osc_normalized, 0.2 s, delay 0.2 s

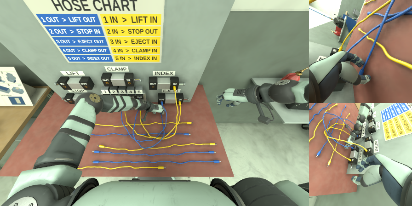R 425 -322 1125, 23 -14 -96, 51 86 0, 22, tips 12 22 104, 20 56 105, 5 57 106, -8 34 55. L 544 -31 837, 25 -9 -96, -7 99 -11, 35, tips 13 -16 105, 20 -62 105, 6 -64 105, -8 -34 55. Base. Head 0 54. Camera 128 -1 1545, 58 0 -81, 0 -100 0

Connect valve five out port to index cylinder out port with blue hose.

[0.000, 0.000, 0.000, 0.000, 0.000, 0.000, 0.46, 0.000, 0.000, 0.000, 0.000, 0.000, 0.000, 0.000, 0.000, 0.000, 0.000, 0.000, 0.000, -0.001, 0.003, 0.003, 0.016, 0.003, 0.004, 0.16, 0.000, 0.000, 0.000, 0.000, 0.000, 0.000, 0.000, 0.000, 0.000, 0.000, 0.000, 0.000, 0.000, 0.000, 0.000, 0.000, 0.000]
